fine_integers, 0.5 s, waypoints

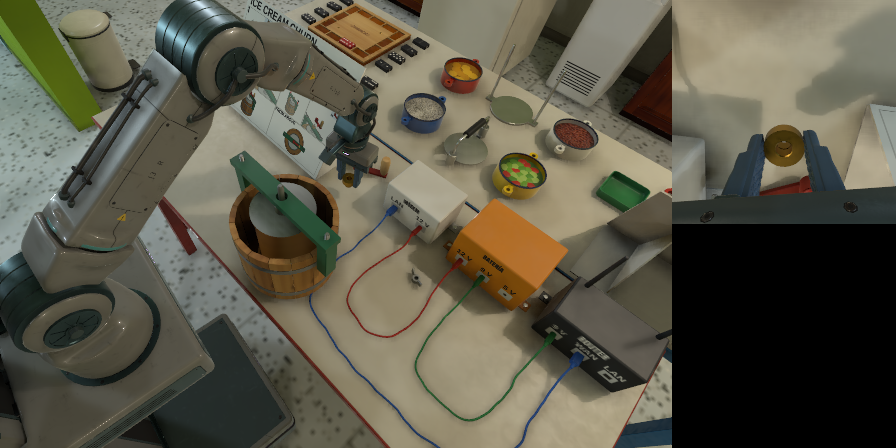R 636 63 64, 1 -1 -100, -32 95 -1, 33. Base. Camera 220 -376 786, 36 41 -84, 79 -61 4
63590,6334,6352,-5011,30956,-115,3274,0,0,0

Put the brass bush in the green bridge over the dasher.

61502,5822,25129,-341,31411,-104,2307,-4,0,-1
